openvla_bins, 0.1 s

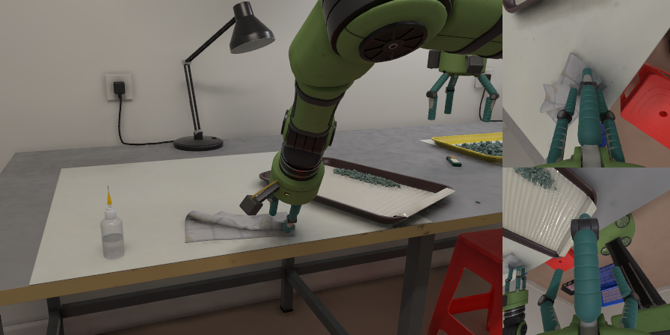R 413 -99 865, -1 96 28, 94 -8 32, 102. L 63 87 780, -8 63 78, 91 37 -21, 36. Camera 1077, 1 -96 -28

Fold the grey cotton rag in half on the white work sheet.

128 128 128 128 128 128 255 128 118 125 116 126 126 90
